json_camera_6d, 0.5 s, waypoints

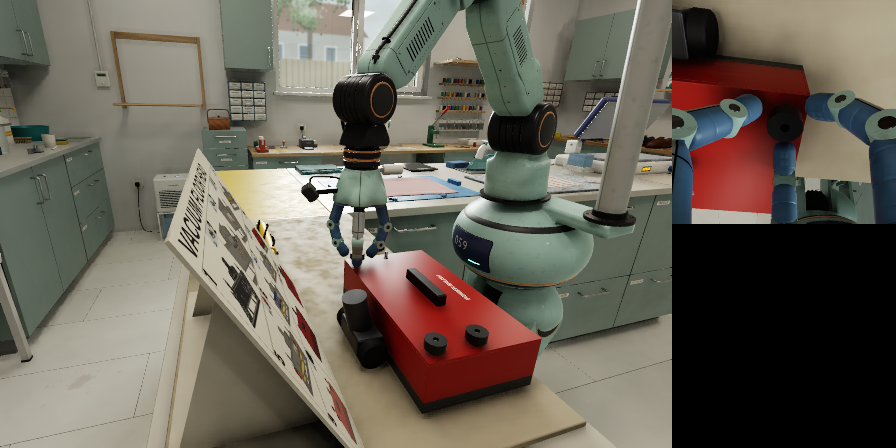R 38 49 619, -2 94 33, 9 -32 94, 36, tips 0 -26 146, 23 13 147, -22 13 146. Base. Camera 353, 2 -94 -33
{"arm": {"position": [0.038, 0.049, 0.619], "rotation": [-0.996, -0.049, 0.076, 0.088, -0.323, 0.942], "gripper": 0.036, "thumb": [0.000, -0.026, 0.146], "index": [0.023, 0.013, 0.147], "middle": [-0.022, 0.013, 0.146]}, "base": [0.000, 0.000, 0.000]}

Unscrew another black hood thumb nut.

{"arm": {"position": [0.038, 0.049, 0.619], "rotation": [-0.839, -0.195, 0.508, 0.544, -0.262, 0.797], "gripper": 0.037, "thumb": [0.000, -0.026, 0.146], "index": [0.023, 0.013, 0.147], "middle": [-0.023, 0.014, 0.146]}, "base": [0.000, 0.000, 0.000]}
